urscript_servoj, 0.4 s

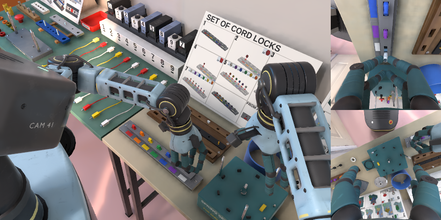R joints 89 1 -73 72 -96 106 161, 471 55 249, 0 0 -100, 0 100 0, 112, tips 19 -66 131, 19 66 131, -19 66 131, -19 -66 131. L joints 25 65 -41 125 -109 74 69, 398 199 69, 13 -31 -94, 93 37 0, 4, tips 18 9 130, 19 -11 131, -19 -5 130, -19 6 130. Torso joints 680. Base. Camera 158 -196 791, 26 63 -73, 92 -40 -2
servoj([1.5530, 0.0138, -1.2777, 1.2625, -1.6808, 1.8445, 2.8025]) # right
rq_move(0) # right
set_thumb([0.019, -0.066, 0.131]) # right
set_index([0.019, 0.066, 0.131]) # right
set_middle([-0.019, 0.066, 0.131]) # right
set_ring([-0.019, -0.066, 0.131]) # right
servoj([0.4365, 1.1318, -0.7085, 2.1818, -1.9100, 1.2931, 1.2113]) # left
rq_move(246) # left
set_thumb([0.018, 0.009, 0.130]) # left
set_index([0.019, -0.011, 0.131]) # left
set_middle([-0.019, -0.005, 0.130]) # left
set_ring([-0.019, 0.006, 0.130]) # left
set_torso([0.680])
set_base([0.000, 0.000, 0.0000])

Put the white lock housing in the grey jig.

servoj([0.4261, 1.1234, -0.7179, 2.1696, -1.9232, 1.2787, 1.2037]) # left
rq_move(255) # left
set_thumb([0.018, 0.003, 0.128]) # left
set_index([0.019, -0.002, 0.127]) # left
set_middle([-0.019, 0.003, 0.126]) # left
set_ring([-0.019, -0.001, 0.126]) # left
set_base([0.000, 0.000, -0.0001])
